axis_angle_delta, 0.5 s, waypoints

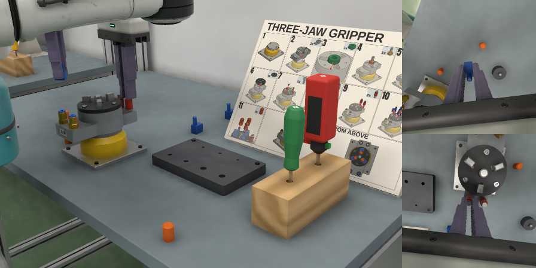R 397 82 130, 0 0 -100, -24 97 0, 10. L 302 298 148, 2 1 -100, 59 81 2, 17. Base. Camera 53 -853 414, 46 81 -37, 86 -50 -3

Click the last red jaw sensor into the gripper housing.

right position: 0.0 0.0 -0.5; rotation: 0.22 -0.97 -0.01 0.1; gripper: 0.0
left position: 0.0 0.0 0.0; gripper: 0.0
base: 0.0 0.0 0.0
